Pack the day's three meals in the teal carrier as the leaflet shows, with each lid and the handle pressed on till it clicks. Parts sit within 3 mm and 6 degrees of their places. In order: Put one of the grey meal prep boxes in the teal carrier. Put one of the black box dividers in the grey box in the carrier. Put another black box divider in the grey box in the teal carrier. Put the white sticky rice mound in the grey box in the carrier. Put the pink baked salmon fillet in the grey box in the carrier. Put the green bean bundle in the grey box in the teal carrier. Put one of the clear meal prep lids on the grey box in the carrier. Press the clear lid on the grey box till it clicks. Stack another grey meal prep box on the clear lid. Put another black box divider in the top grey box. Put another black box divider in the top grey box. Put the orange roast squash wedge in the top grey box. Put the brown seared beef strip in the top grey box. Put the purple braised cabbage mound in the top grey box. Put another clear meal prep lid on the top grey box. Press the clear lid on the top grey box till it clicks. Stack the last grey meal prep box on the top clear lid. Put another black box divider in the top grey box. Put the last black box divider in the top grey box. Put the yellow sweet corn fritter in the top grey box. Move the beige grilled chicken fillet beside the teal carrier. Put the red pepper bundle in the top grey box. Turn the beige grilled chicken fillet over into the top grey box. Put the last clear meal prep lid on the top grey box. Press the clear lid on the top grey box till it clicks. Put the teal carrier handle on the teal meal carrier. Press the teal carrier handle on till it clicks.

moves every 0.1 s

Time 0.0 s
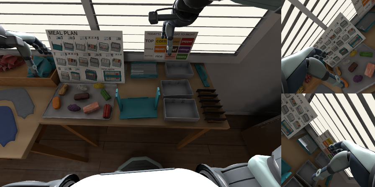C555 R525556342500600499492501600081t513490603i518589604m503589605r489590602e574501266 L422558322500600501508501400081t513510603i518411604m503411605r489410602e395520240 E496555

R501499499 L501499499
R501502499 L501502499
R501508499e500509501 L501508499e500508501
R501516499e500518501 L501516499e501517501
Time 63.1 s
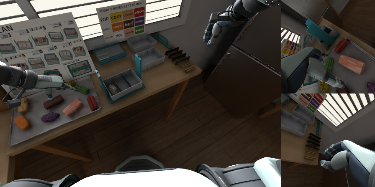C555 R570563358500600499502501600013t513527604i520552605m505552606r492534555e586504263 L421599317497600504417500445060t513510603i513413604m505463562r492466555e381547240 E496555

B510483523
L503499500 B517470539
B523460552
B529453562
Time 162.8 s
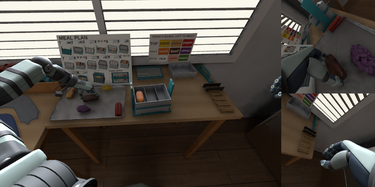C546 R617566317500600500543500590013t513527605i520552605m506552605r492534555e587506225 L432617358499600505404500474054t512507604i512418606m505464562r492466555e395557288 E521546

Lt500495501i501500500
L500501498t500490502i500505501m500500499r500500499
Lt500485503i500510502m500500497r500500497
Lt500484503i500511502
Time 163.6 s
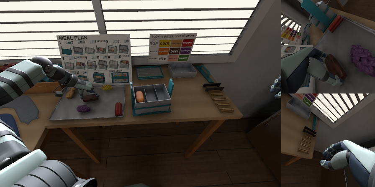C546 R617566317500600500543500590013t513527605i520552605m506552605r492534555e587506225 L432617358499600505404500473052t512506604i512418606m505464557r492466551e395557288 E521546

L503480498500499500500m500500497r500500498
L517471497501492500500
L531469495500485500500
L537470494500482500500t500485502m500499498r500499498e499501499
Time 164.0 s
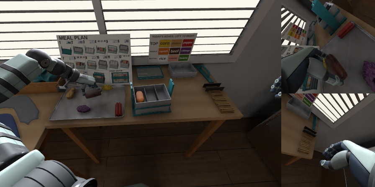C546 R617566317500600500543500590013t513527605i520552605m506552605r492534555e588506225 L440606357498600505408500460052t513505604i512418606m505463555r492466549e394556286 E521546

L539471494500481500500
L539472495500481500500
L539472495500481500500
L539472494500480500500r500499499
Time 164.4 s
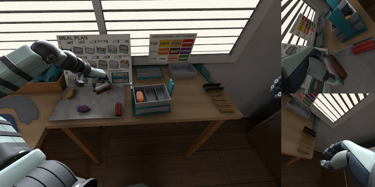C546 R617567317500600500543500590013t513527605i520552605m506552605r492534555e587506225 L457594355496600504423500436045t512500605i513423607m505462553r492465548e396551287 E521546

L540472494500480500500
L540472495500480500500t500494500i500503500m500500499
L539473495500480500500t500497500i500501500
L490507499500505500500t500509498i500487497m500501509r500502509
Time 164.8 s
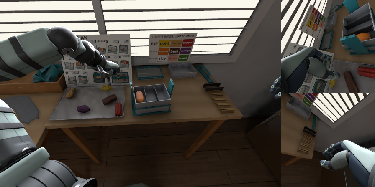C546 R617567317500600500543500590013t513527605i520552605m506552605r492534555e587506225 L472583354494600503442499419030t513490606i513432608m505463553r492464547e407535291 E521546

L474518501t500507498i500487497m500501510
Li500489497
Lt500499499i500495498
Lt500495500i500496498
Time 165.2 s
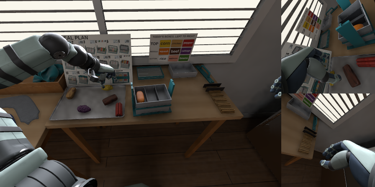C546 R617566317500600500543500590013t513527605i520552605m506552605r492534555e588506225 L465588354496600503433499426040t513496604i513423607m505464562r492466556e402542289 E521546

Lt500494500i500496498
Lt500495500i500492498
Lt500496500
Lt500496500i500493498
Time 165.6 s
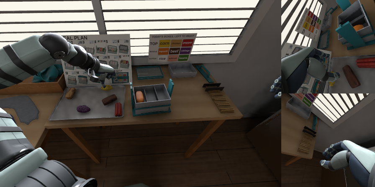C546 R617567317500600500543500590013t513527605i520552605m506552605r492534555e587506225 L465588354495600503433499426036t513490604i513419606m505464562r492466556e402542289 E521546

hold
Lt500497500
hold
Lt500498500
Lt500498500
hold
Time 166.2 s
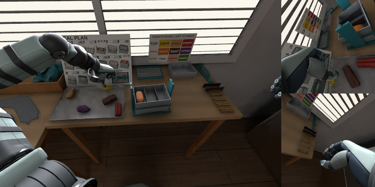C546 R617567317500600500543500590013t513527605i520552605m506552605r492534555e587506225 L465588354495600503433499426031t513485604i513419606m505464562r492466556e402542289 E521546

Lt500498500
hold
Lt500498500
Lt500498500
Lt500498500
Lt500498500
Lt500498500
Lt500498500
Lt500498500
Lt500498500
Lt500498500
Lt500498500
Lt500498500
Lt500498500
Lt500498500
Lt500498500
Lt500498500
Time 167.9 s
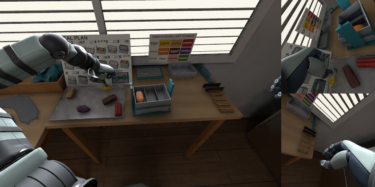C546 R617567317500600500543500590013t513527605i520552605m506552605r492534555e587506225 L465588354495600503433499426024t513477604i513418606m505464562r492466556e402542289 E521546

Lt500498500
Lt499498500
Lt499498500
hold
Lt500498500
hold
Lt500498500
Lt500497500
hold
Lt500497500
Lt500497500
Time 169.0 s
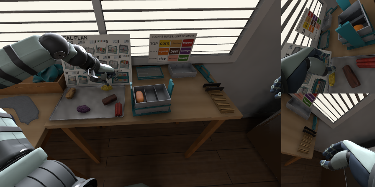C546 R617567317500600500543500590013t513527605i520552605m506552605r492534555e587506225 L465588354495600503433499426017t513470605i513417606m505464562r492466556e402542289 E521546

hold
Lt500497500
Lt500497500
Lt500497500
Lt500497500
Lt500497500
Lt500498499i500502500
Lt500494497i500507501m500500498r500500498
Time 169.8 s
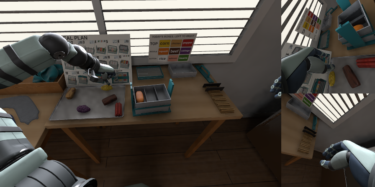C546 R617567317500600500543500590013t513527605i520552605m506552605r492534555e587506225 L465588354495600503433499426011t513464604i513418606m505464562r492466556e402542289 E521546

Lt500499500i500500499m499500500r499500500
Li500498499m500500501r499500500
Li500495498m500500501r500500501
Li500496498
Li500496498
Li500496498
Lt500497499i500495499
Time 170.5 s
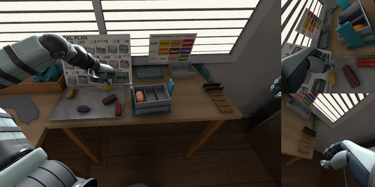C546 R617567317500600500543500590013t513527605i520552605m506552605r492534555e587506225 L465588354495600503433499426008t513463604i513423607m505463563r492466556e402542289 E521546

Lt501493497i500501500m500500498r500500498
Lt499500500i500495498m500500499r500500499
Li500499499m500500501r500500501
Lt499504502i499499499m500500501r500500501
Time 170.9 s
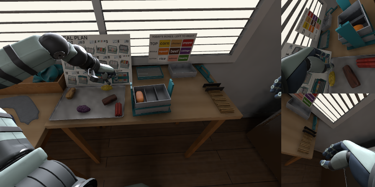C546 R617567317500600500543500590013t513527605i520552605m506552605r492534555e587506225 L465588354495600503433499426008t512463604i513420606m505464562r492466556e402542289 E521546

Li500503500
hold
Li500503500
Li500503500
hold
Li500503500
hold
Li500503500
Li500503500
Li500503500
Li500503500
Li500503500
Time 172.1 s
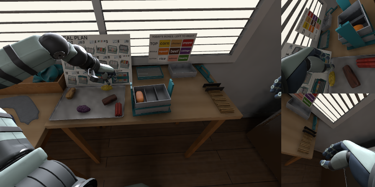C546 R617567317500600500543500590013t513527605i520552605m506552605r492534555e587506225 L465588354495600503433499426004t512463605i513430606m505463562r492466555e402542289 E521546

Li500503500
Li500504500
Li500504500
Li500505500
Li500506500
Li500506500
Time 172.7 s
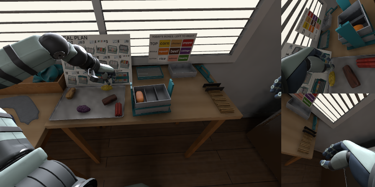C546 R617567317500600500543500590013t513527605i520552605m506552605r492534555e587506225 L465588354495600503433499426000t512463605i513438606m505464562r492466555e402542289 E521546

Li500507500
Li500507500
Li500507500
L500500499t500504500i500508500
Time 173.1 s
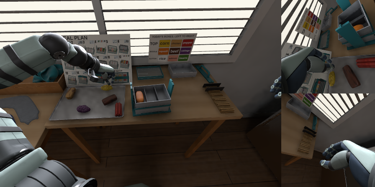C546 R617567317500600500543500590013t513527605i520552605m506552605r492534555e587506225 L465588354495600503433499426000t512463605i513446606m505464562r492466555e402542289 E521546

L497508499500503500500t500511500i500502500
L494520499500506500500t501514499i500497499
L490533499500510500500t501515499i500491499
L488540500500512499500t500514500i500489500
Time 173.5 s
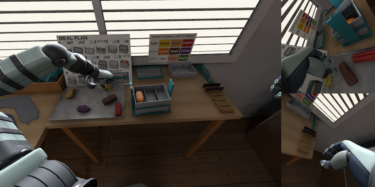C546 R617567317500600500543500590013t513527605i520552605m506552605r492534555e587506225 L462599355496600503425499433012t513478604i513443605m505463562r492466555e399547289 E521546

L490536500501510499500t500513500i500488500
L494528499501506500500t500512500i500488500
L498515498t500512500i500489500
Lt500512500i500489500
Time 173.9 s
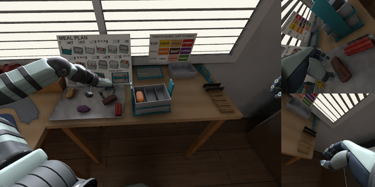C546 R617567317500600500543500590013t513527605i520552605m506552605r492534555e587506225 L459609355496600504421500439034t513492604i513428605m505463562r492466555e396554289 E521546

Lt500512500i500489500
Lt500512500i500489500
Lt500511499i500489499
Lt500509498i500492498
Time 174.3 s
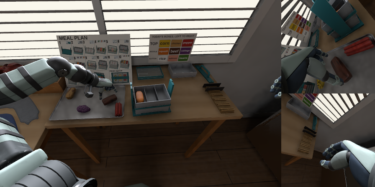C546 R617567317500600500543500590013t513527605i520552605m506552605r492534555e587506225 L459609355496600505421500439055t513507604i513414605m505463562r492466555e396554289 E521546

Lt500505499
hold
hold
hold
hold
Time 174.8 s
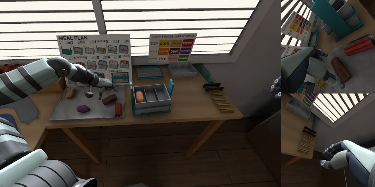C546 R617567317500600500543500590013t513527605i520552605m506552605r492534555e587506225 L459609355496600505421500439059t513510603i513414605m505463562r492466555e396554289 E521546

L500491499
L500483499
L501481499
L501485498
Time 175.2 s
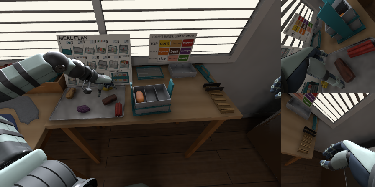C546 R617567317500600500543500590013t513527605i520552605m506552605r492534555e587506225 L460603355496600505421500439059t513510603i513414605m505463562r492466555e397552288 E521546

L500490499
L500496499
hold
hold
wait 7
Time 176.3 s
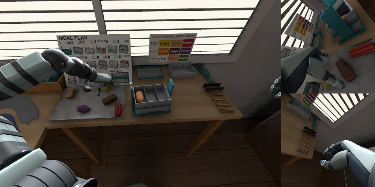C546 R617567317500600500543500590013t513527605i520552605m506552605r492534555e587506225 L459602355496600505421500439059t513510603i513414605m505463562r492466555e397551288 E521546

L500507499500501500500
L500515499
L500517499500501500500
L500514499
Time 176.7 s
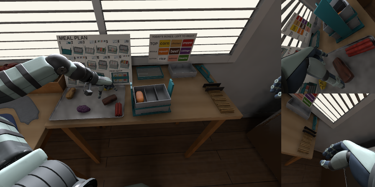C546 R617567317500600500543500590013t513527605i520552605m506552605r492534555e587506225 L459607355497600504420500440059t513510603i513414605m505463562r492466555e397553289 E521546

L500508499
hold
hold
L500508499
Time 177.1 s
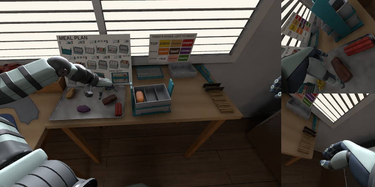C546 R617567317500600500543500590013t513527605i520552605m506552605r492534555e587506225 L459609355497600505420500440059t513510603i513414605m505463562r492466555e396553289 E521546

L499517499
L499519498
L500516499t500499500i500502500
L500510499t500496501i500505500
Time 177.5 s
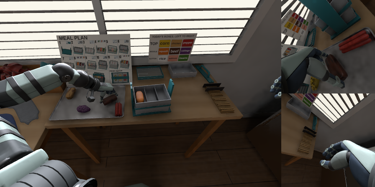C546 R617567317500600500543500590013t513527605i520552605m506552605r492534555e587506225 L459617355496600504420500440057t513510603i513417606m505463562r492466555e396556289 E521546

L500504499t500495501i500504500
Lt500495501i500498499
L500501498t500490502i500502500m500500499r500500499
Lt500485503i500507501m500500497r500500497
Lt501483503i500511502
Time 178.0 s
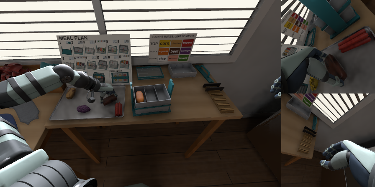C546 R617567317500600500543500590013t513527605i520552605m506552605r492534555e587506225 L459617355497600505420500440054t512507604i513419606m505463561r492466554e396556290 E521546

Lm500500497
Lm500500497r500500498
L500499499r500500498
L500490499
L500479499m500500497r500500498
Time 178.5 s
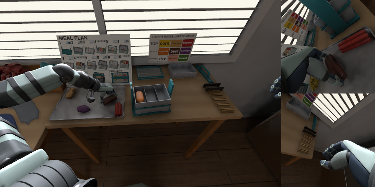C546 R617567317500600500543500590013t513527605i520552605m506552605r492534555e587506225 L459616355497600504420500440053t513507604i513419606m505463557r492466551e396556289 E521546

L501463499e502490499
L502452498e505485500
L505448498500497500500m500500498r500499498
L511448498500494500500
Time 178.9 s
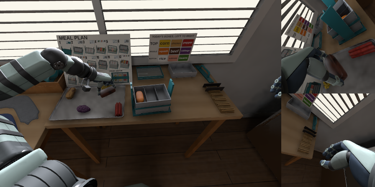C546 R617566317500600500543500590013t513527605i520552605m506552605r492534555e587506225 L460598355497600505421500439053t513507604i513419606m505463554r492466549e398550289 E521546

L521457497500489500500
L529466496500484500500t500485503m500499499r500499499
L533475495500482500500
L534480495500482500500
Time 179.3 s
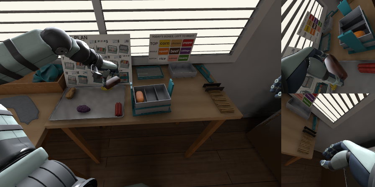C546 R617566317500600500543500590013t513527605i520552605m506552605r492534555e587506225 L471583354496600504435500424053t513507604i513419606m505463553r492464548e406537290 E521546

L534482496500482500500
L533482496500481500500
L532482495500481500500
L533482495501482500500
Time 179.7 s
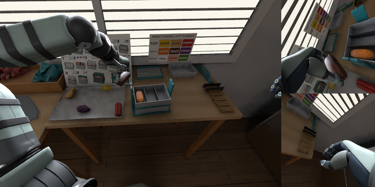C546 R617567317500600500543500590013t513527605i520552605m506552605r492534555e587506225 L485576353495600502458500409053t513506604i513419606m505462553r492464547e421524293 E521546

L533483495501482500500
L533483495500482500500
L532486495500482500500
L532490496500481499500e555481491
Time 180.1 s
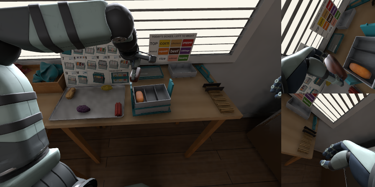C546 R617567317500600500543500590013t513527605i520552605m506552605r492534555e587506225 L499569351495600501484500401053t513506604i513419606m505462553r492464547e441514293 E521546

L531498496500482499500e555485489
L529507496501483500500e553492491
L524524496501486500500e544502499
L518536498500489500500e534510507
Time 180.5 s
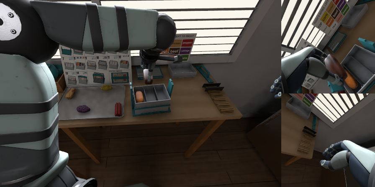C545 R617567317500600500543500590013t513527605i520552605m506552605r492534555e587506225 L511573350495600500509500400053t513506604i513419606m505462553r492464547e462510290 E521546

L510541499500493500500
L504540499t500486502i501511502r500499499
L500534498500499499500
L499526498
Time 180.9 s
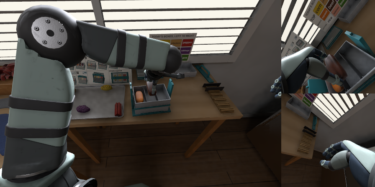C546 R617567317500600500543500590013t513527605i520552605m506552605r492534555e587506225 L515590350495600499516500401053t512507604i513419606m505462553r492464547e469515295 E521546

L499514499
hold
hold
hold
L498499499
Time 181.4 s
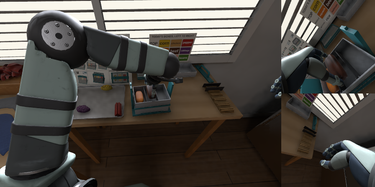C546 R617567317500600500543500590013t513527605i520552605m506552605r492534555e587506225 L515594350495600499516500401053t512507604i513419606m505462553r492463547e469517296 E521546

L498500499
L499506499
L499513499
L499518499
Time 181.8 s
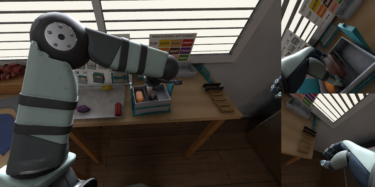C546 R617567317500600500543500590013t513527605i520552605m506552605r492534555e587506225 L515596350495600499516500401053t512507604i513419606m505462553r492463547e470518298 E521546

L499519499
L499515499
L499511499
hold
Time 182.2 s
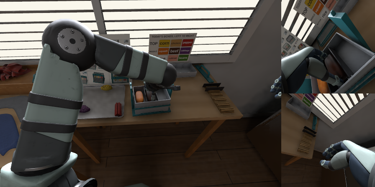C546 R617567317500600500543500590013t513527605i520552605m506552605r492534555e587506225 L515603350495600499516500401054t512507604i513419606m505462553r492463547e471520300 E521546

hold
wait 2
Lt501493502i500505501
Lt500499500i500499500
L499501499t500501500
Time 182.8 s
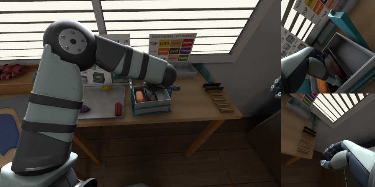C546 R617567317500600500543500590013t513527605i520552605m506552605r492534555e587506225 L515603350496600499516500401055t512508604i513418606m505462553r492463547e471521300 E521546

L499499499i500499500
L499491499
L498480499t501500500i500499500
L498469499t500501500m500500501r500501501
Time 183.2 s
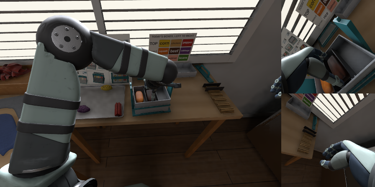C546 R617567317500600500543500590013t513527605i520552605m506552605r492534555e587506225 L515598350495600499516500401056t512508604i513417606m505462553r492463547e470519298 E521546

L498465500i500498499m500501505r500502505
L498477500i499497499m500502506r500503505e502488485
Lt500499500m500501506r500502506e510487480
L499499500i500496499m500500505r500501504e516487477
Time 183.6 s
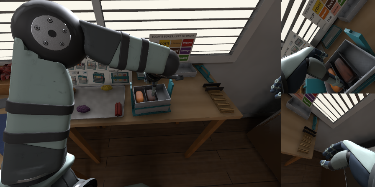C546 R617567317500600500543500590013t513527605i520552605m506552605r492534555e587506225 L515590350495600499516500401057t512509604i513415605m505464559r492467553e471513291 E521546

Lr500500503e518489476
Lr500500502e518492475
Lm500500501e519494476
L498499499500501500500t500499500i499501500e520496477
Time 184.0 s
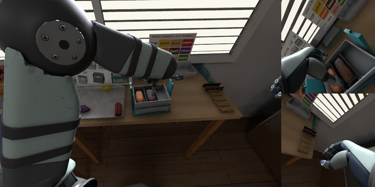C546 R617567317500600500543500590013t513527605i520552605m506552605r492534555e587506225 L515590350495600499515500401057t512508604i513413605m505464562r492467555e478509280 E521546

L489490504500506501500e504493483
L477479509499512501500e481490492
L468475513498517501500
L465477514498519502500
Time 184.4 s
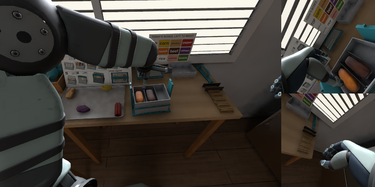C546 R616567317500600500543500590013t513527605i520552605m506552605r492534555e587506225 L505582354493600499496498400055t512507604i512414605m505464562r492467555e473505275 E521546

L465478514499520502500
L467478514499519502500
L467479514498519502500
L467479514498519502500
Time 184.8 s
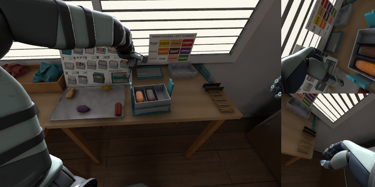C546 R617567317500600500543500590013t513527605i520552605m506552605r492534555e587506225 L491573360489599499468495405055t512507604i512414605m505464562r492467555e458503276 E521546

L466479514499519502500
L466479514499519502500
L471482511499517502500
L479487508499512501500
